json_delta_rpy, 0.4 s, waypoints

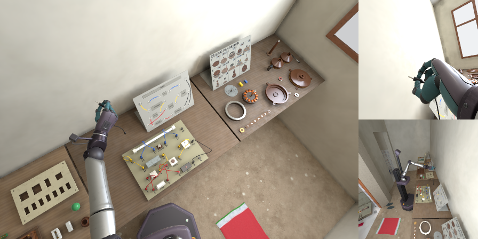R 757 132 517, 95 4 -32, 22 -80 56, 1, tips 19 35 106, 20 56 108, 7 45 63, -10 43 56, -22 42 51. Base. Camera 276 1 1323, 35 -21 -91, -31 -95 9

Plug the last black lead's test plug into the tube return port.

{"arm": {"position": {"x": -48.0, "y": -13.1, "z": 44.5}, "rotation": {"roll": -16.6, "pitch": -7.6, "yaw": 1.9}, "grip": 0.00, "thumb": {"thumb_x": 1.0, "thumb_y": 13.0, "thumb_z": -7.0}, "index": {"index_x": 1.9, "index_y": -13.3, "index_z": -9.1}, "middle": {"middle_x": 0.0, "middle_y": -0.5, "middle_z": 0.4}, "ring": {"ring_x": -0.2, "ring_y": 0.3, "ring_z": 0.5}, "little": {"little_x": 0.8, "little_y": -0.3, "little_z": 0.6}}, "base": {"forward": -0.2, "left": 0.3, "turn_left": 0.0}}
